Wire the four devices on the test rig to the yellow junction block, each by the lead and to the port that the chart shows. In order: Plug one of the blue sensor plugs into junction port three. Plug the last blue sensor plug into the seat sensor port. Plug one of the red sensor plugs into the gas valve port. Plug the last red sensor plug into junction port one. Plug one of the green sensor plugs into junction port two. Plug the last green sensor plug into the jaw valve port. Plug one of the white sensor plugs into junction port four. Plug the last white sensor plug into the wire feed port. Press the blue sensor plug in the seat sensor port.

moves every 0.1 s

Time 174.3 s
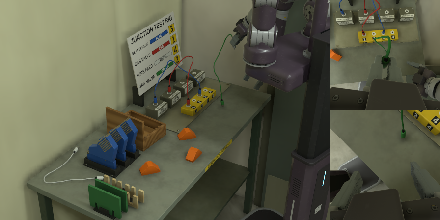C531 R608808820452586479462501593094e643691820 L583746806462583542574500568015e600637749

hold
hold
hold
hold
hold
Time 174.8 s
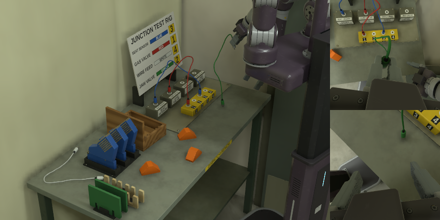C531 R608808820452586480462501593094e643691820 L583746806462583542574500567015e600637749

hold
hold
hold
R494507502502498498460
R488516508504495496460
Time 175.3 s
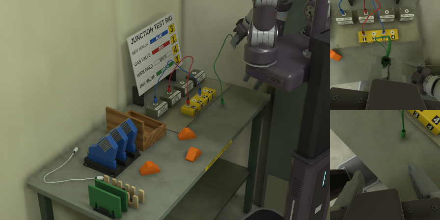C531 R607811821455587480460500592070e642692820 L583746806462583542574500567015e600637749

R483522515505493493466
R480526520506492490500
R477528522506491490500
R475529521505491494500
R473528517501492501500
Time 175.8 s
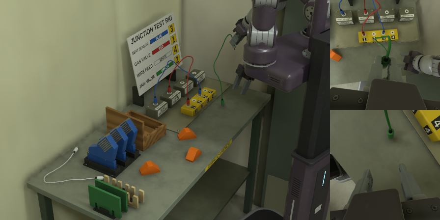C531 R595826831470593481446500584052e627704826 L582746806462583542574500567015e600637749

R473525510497493507500
R478519502495495510500
R483513497494497510500
R487510494495498508500
R490508493497499506500
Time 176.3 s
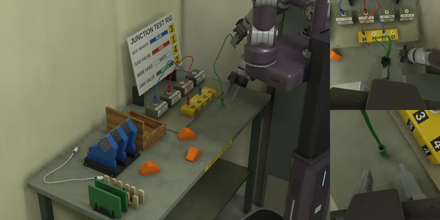C531 R585836831459586469439500580052e626721829 L583746806462583542574500567015e600637749

R494504495
R498501498500500501500
R500499499
hold
R499499499500500500488 L501499499
R494500495499500501500
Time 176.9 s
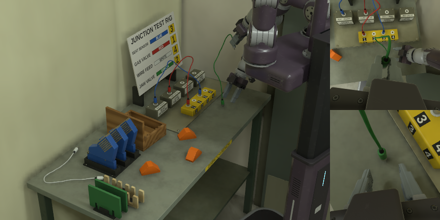C531 R583837831458585469439499579047e626724828 L583746806462583542574500567015e600637749

R490500491498500502500
R488501490498500502500
R489501491
R491500492499500501500
R493500494499500501500
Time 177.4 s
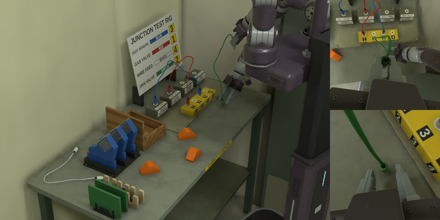C531 R578837826456583466439500579040e624726825 L583746806462583542574500567015e600637749

R496499497499500501500
R499499499
hold
hold
R501499499500500500460
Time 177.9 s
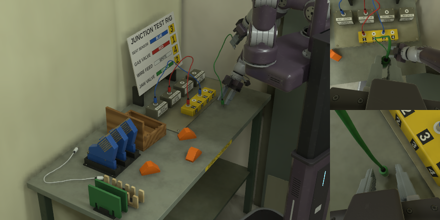C531 R577838826455582465439500579040e623727825 L583746806462583542574500567015e600637749

hold
hold
hold
R500499499
R500497499
R500494499
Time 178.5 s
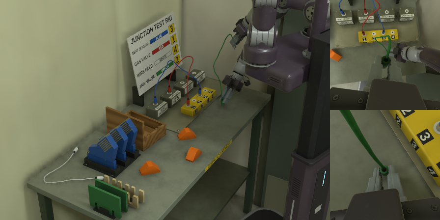C531 R577837826455582465439500579015e623727825 L583746806462583542574500567015e600637749

R500493499
R500494499
hold
R500498499
hold
hold
